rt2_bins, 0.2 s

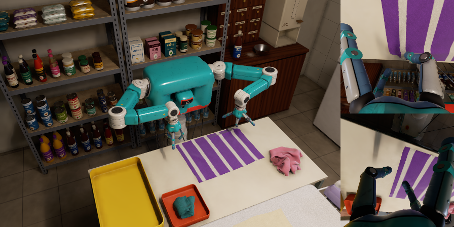R 339 -155 122, 5 7 -100, 46 88 9, 36, tips 0 -25 123, 96 0 109, 0 25 123, -96 0 108. L 350 268 108, -7 8 -99, 70 -71 -10, 44, tips 0 29 123, 96 0 108, 0 -29 123, -96 0 108. Base. Camera 1437 -592 1307, -72 27 -64, 37 93 -2

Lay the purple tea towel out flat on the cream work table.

0 143 121 137 120 134 143 182 128 128 128 128 128 128 128 128 128 128 128 128 129 120 136 118 120 128 166 128 128 128 128 128 128 128 128 128 128 128 128 128 128 128
